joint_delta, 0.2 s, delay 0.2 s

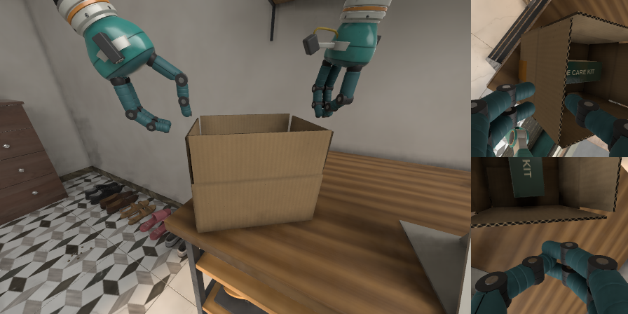R joints 87 45 -56 81 77 -91 36, 583 -129 217, 23 7 -97, 93 26 24, 0, tips 0 -1 142, 12 0 145, -12 1 144. L joints 88 78 -74 113 -79 54 -19, 486 169 215, 27 -44 -86, 23 -84 50, 31, tips 0 25 145, 12 -23 146, -12 -23 146. Torso joints 479. Base. Head 8 24. Camera 200 13 268, 91 13 -41, 14 -99 0

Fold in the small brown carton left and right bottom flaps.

R468486487504472531508500t500520487i500483490m500484491 L468484486498463469505487t500494500i500508500m500507500 B500500500
